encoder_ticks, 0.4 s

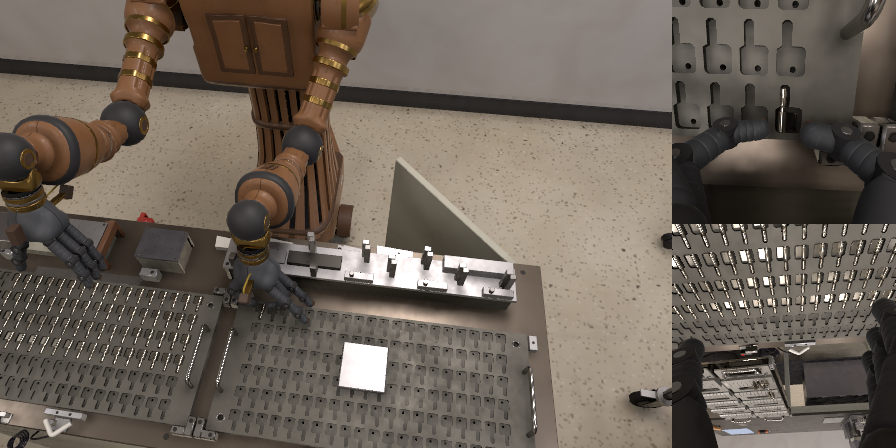R joints 65 0 67 0 -112 -90, 762 -230 981, 34 1 -94, -1 100 1, 126, tips 0 -75 145, 23 74 147, 0 74 147, -23 74 147. L joints 45 -15 74 -15 -101 91, 720 124 816, 31 4 -95, -4 -100 -5, 22, tips 0 21 128, 23 -99 132, 0 -18 131, -23 -99 133. Torso joints 611. Camera 1099 355 1758, -54 -9 -84, -14 99 -2
2783,2043,2811,2051,775,1025,126,0,-75,145,23,74,147,0,74,147,-23,74,147,2556,1882,2890,1873,896,3078,22,0,21,128,23,-99,132,0,-18,131,-23,-99,133,611

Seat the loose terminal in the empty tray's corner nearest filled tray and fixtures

2783,2043,2811,2051,775,1025,126,0,-75,145,23,74,147,0,74,147,-23,74,147,2562,1882,2892,1874,889,3077,35,0,30,130,23,-102,129,0,-23,131,-23,-102,130,611
